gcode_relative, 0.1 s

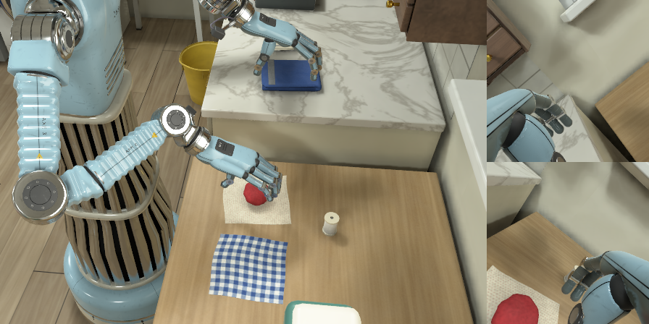R 454 -238 91, 0 0 -100, 100 -7 0, 90, tips 16 36 127, 25 142 128, 6 142 127, -11 143 122, -27 145 106. L 523 -16 256, 0 0 -100, -100 0 0, 108, tips 16 -23 126, 25 -155 127, 6 -155 127, -11 -156 122, -28 -156 103. Camera 523 -1008 939, -7 70 -71, 100 10 0

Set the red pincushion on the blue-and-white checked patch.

T1 G91 G1 X-1.3 Y8.9 Z-5.6 A0.0 B0.0 C0.0 S90.0
T2 G91 G1 X0.0 Y-0.1 Z0.0
